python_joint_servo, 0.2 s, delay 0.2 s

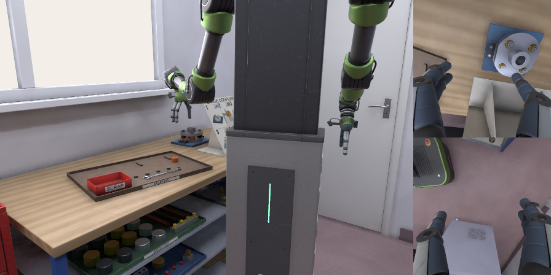R joints 0 39 37 0 -116 0, 600 -220 45, 0 0 -100, 100 0 0, 126, tips 0 -75 146, 12 74 147, -12 74 147. L joints 45 24 81 33 -83 125, 523 582 161, 0 0 -100, 98 -22 0, 109, tips 0 64 146, 12 -62 147, -12 -62 147. Torso joints 816. Base. Camera -960 -119 436, 91 35 -23, 35 -94 -1
right.servo_j([0.000, 0.683, 0.638, 0.000, -2.018, 0.000])
right.gripper.move(0.126)
right.move_thumb(0.000, -0.075, 0.146)
right.move_index(0.012, 0.074, 0.147)
right.move_middle(-0.012, 0.074, 0.147)
left.servo_j([0.793, 0.421, 1.420, 0.583, -1.445, 2.174])
left.gripper.move(0.109)
left.move_thumb(0.000, 0.064, 0.146)
left.move_index(0.012, -0.062, 0.147)
left.move_middle(-0.012, -0.062, 0.147)
torso.move(0.816)
base.move(0.000, 0.000, 0.000)

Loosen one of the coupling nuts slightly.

right.servo_j([0.000, 0.682, 0.639, 0.000, -2.019, 0.000])
left.servo_j([0.773, 0.494, 1.260, 0.577, -1.353, 2.161])
left.gripper.move(0.075)
left.move_thumb(0.000, 0.046, 0.145)
left.move_index(0.012, -0.044, 0.145)
left.move_middle(-0.012, -0.044, 0.145)
